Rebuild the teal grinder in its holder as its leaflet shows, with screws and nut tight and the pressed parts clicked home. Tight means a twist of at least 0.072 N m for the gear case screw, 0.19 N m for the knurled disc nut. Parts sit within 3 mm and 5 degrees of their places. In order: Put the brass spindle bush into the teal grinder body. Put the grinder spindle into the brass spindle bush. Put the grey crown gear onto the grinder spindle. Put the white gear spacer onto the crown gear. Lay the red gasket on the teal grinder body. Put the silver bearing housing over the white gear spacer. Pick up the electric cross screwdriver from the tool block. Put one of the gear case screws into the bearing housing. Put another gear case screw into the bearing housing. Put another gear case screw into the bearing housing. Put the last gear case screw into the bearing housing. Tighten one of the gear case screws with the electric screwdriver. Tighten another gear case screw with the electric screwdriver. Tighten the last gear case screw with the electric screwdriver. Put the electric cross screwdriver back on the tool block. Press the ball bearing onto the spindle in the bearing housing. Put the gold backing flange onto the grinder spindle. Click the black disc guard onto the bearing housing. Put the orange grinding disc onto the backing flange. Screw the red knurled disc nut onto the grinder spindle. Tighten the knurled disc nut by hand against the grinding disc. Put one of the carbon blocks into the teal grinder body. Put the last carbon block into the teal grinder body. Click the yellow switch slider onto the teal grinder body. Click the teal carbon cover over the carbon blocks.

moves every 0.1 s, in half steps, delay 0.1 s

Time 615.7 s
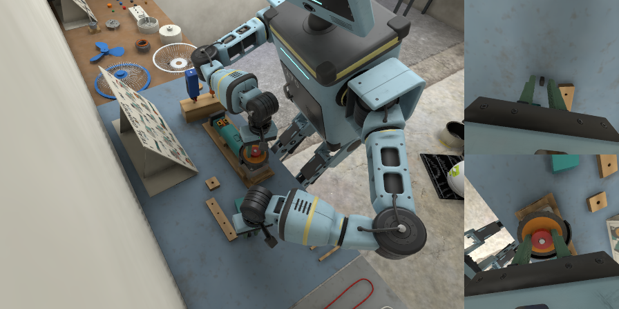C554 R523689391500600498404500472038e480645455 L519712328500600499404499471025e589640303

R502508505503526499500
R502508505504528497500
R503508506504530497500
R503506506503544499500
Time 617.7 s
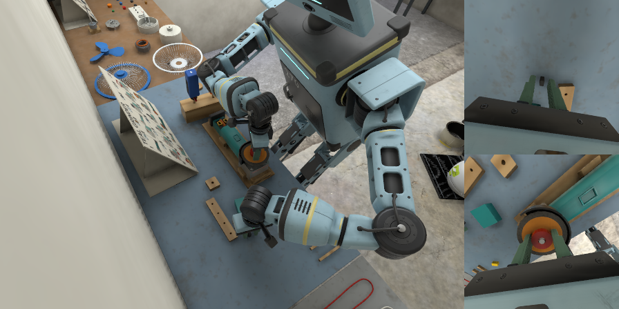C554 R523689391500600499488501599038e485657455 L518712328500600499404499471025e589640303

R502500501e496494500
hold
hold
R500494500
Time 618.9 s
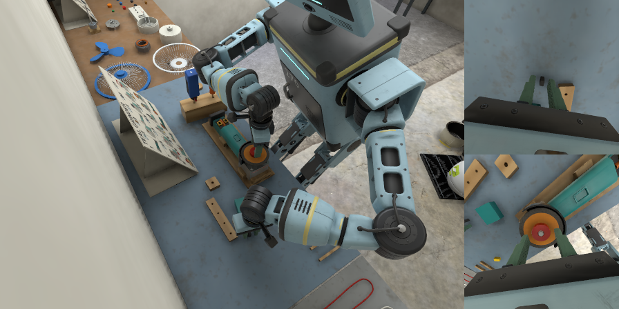C554 R523683392501600501488499599050e481646454 L518712328500600499404499471025e589640303

hold
hold
R500500500
hold
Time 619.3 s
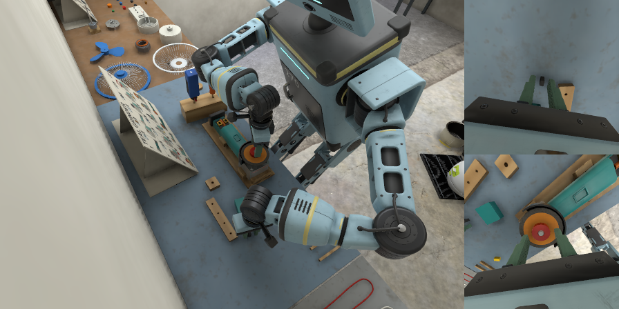C554 R523683392501600501488499599050e481645454 L519712328500600499404499471025e589640303

Re492474502
Re485446503
Re485434503
Re490434501
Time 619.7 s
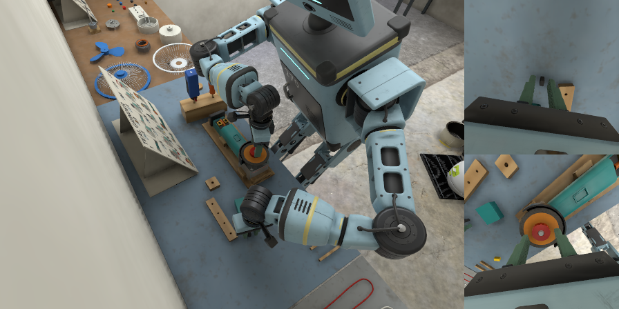C554 R523683392501600501488499599050e480639454 L518712328500600499404499471025e589640303

Re495434502
Re497434501
Re501436498
Re503456499
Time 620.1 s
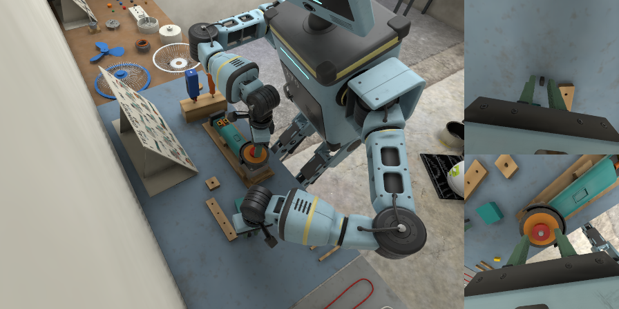C554 R523683392501600501488499599050e478625454 L519712328500600499404500471025e589640303

hold
hold
hold
hold
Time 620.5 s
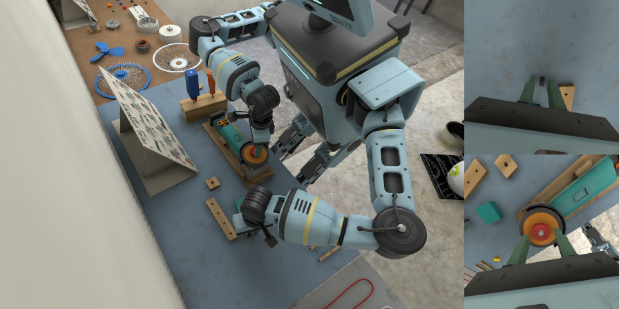C554 R524683392501600501488499599050e479619454 L519712328500600499404499471025e589640303

R500500500500500500482
R498502499499500502465
R498504499
R499504497500500500472
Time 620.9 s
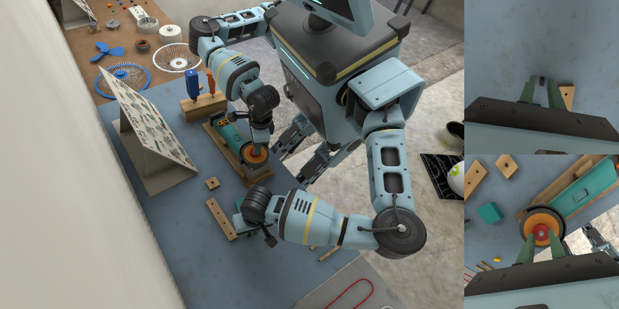C554 R523683391500600500488500599020e479619454 L519712328500600499404499471025e589640303

R501502498500500500500
hold
R500500500
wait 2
R500504500
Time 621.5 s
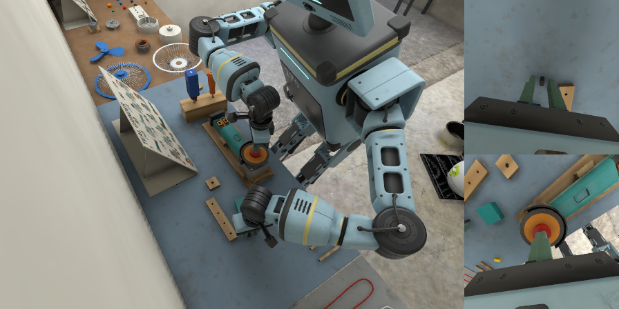C554 R523684391500600500488500599000e479619454 L519712328500600499404499471025e589640303

R500508500
R500512500
R500512500
R500512500
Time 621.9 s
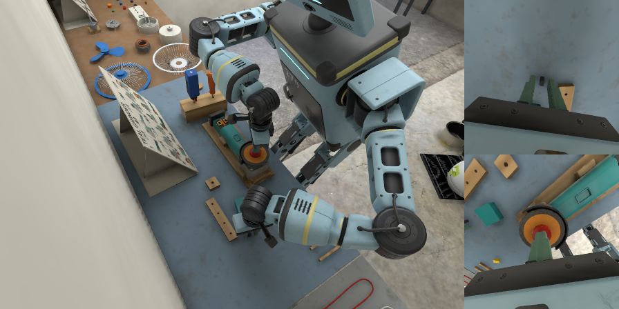C554 R523685391500600500488500599000e479620453 L519712328500600499404499471025e589640303

R499516502
hold
R499514502
R499512502
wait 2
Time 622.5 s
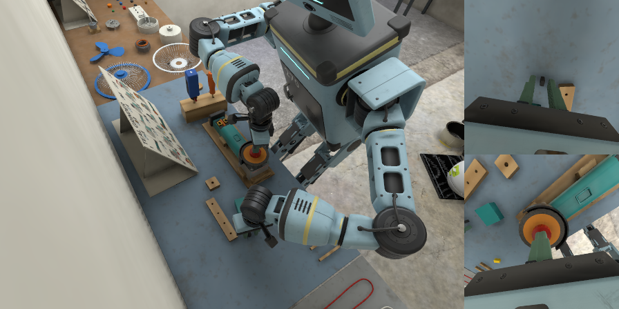C554 R523685391500600500488500599000e479621454 L519712328500600499404499471025e589640303

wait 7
R500506500
R500502500500500500514
R500498500500500500507
R500494500500500500540
R500494500500500500540
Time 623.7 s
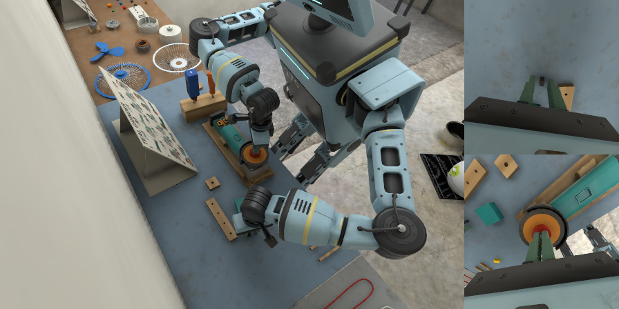C554 R523685391500600500488500599005e479621453 L518712328500600499404499471025e589640303

R500496500500500500538
hold
R500500500
hold
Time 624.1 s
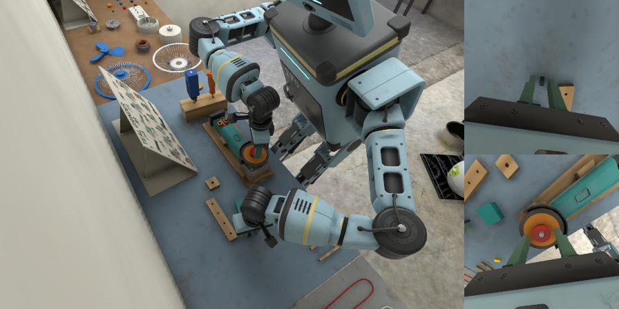C554 R523684391500600500488500599050e479620454 L519712328500600499404499471025e589640303

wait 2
R500504500
R500508500
R500512500
R500514500
R500514500
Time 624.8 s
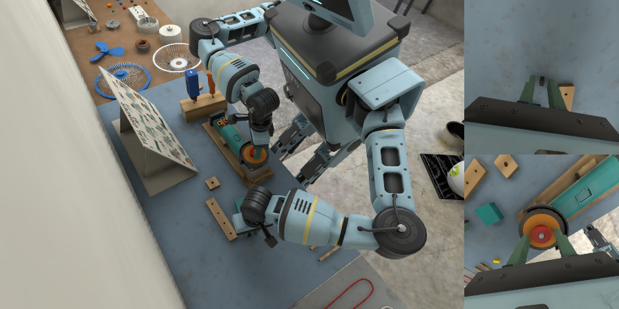C554 R523686391500600500488500599050e479621453 L519712328500600499404499471025e589640303

R500512500
R500510500
R500508500
hold
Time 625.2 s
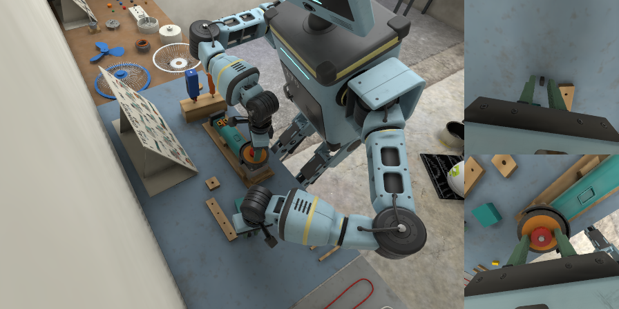C554 R523688391500600500488500599050e479623453 L519712328500600499404499471025e589640303

hold
hold
R500504500
R500508500
R500512500
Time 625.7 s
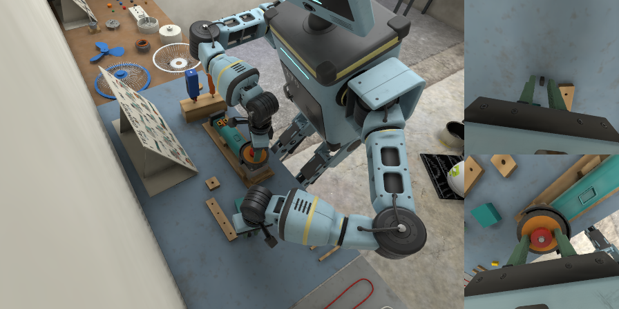C554 R523689391500600500488500599050e479623453 L519712328500600499404499471025e589640303

R500516500
hold
hold
R500514500
hold
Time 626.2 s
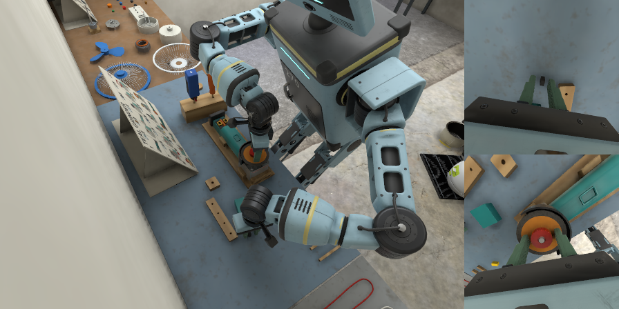C554 R523689391500600500488500599050e479623453 L519712328500600499404499471025e589640303

R500512500
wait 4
R500514500
hold
hold
R500512500
hold
hold
R500508500500500500503
R500504500
R500500500500500500496
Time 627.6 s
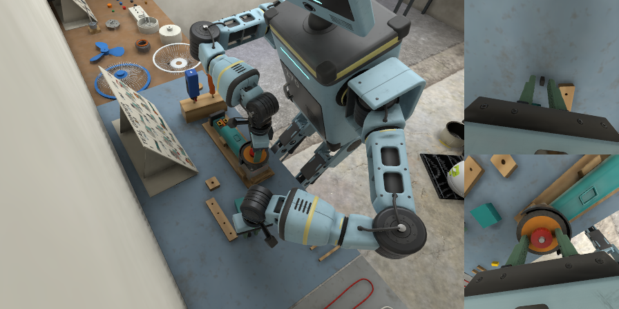C554 R523689391500600500488500599053e479623453 L519712328500600499404499471025e589640303

R500496500500498500500
R500494500500486500500
R500496500500472500500
R499498502500452500500
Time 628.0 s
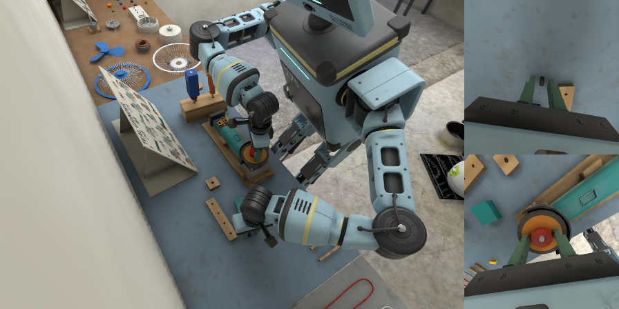C554 R523689391500600500484500599049e479623453 L518712328500600499404499471025e589640303

R500500500500432500500
R500500500500414500500e501498498
R500500500500402500500
R500500500500396500500
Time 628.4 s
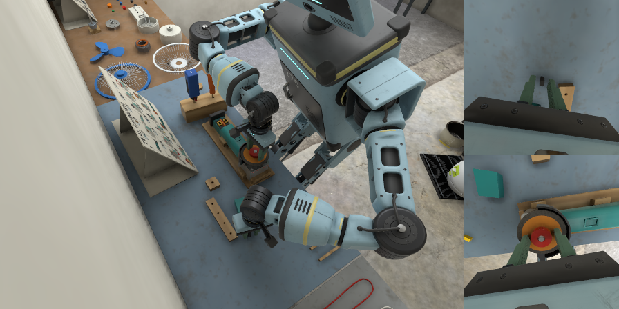C554 R523689391500600500433500574049e479623453 L519712328500600499404499471025e589640303

R500500500500394500500e501500498
R500500500500392500500
R500500500500392500500
R500500500500392500500e501500498
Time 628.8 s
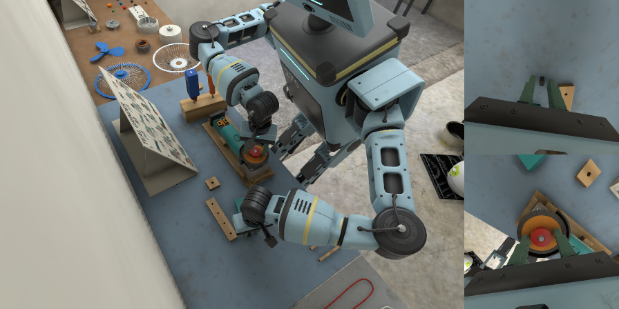C554 R523688391500600500400500504049e479623453 L519712328500600499404499471025e589640303

R500500500500394500500
R500502500500394500500
R500502500500394500500e501500498
R500500500500392500500
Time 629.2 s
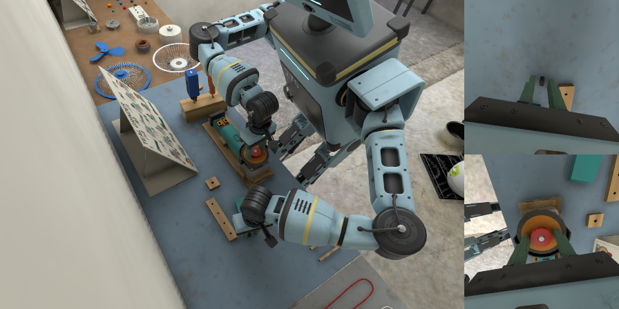C554 R523689391500600500428500431049e478624453 L519712328500600499404499471025e589641303

R502500501500394500500
R502502501500394500500e503498499
R500500500499394502500
R500500500500394500500
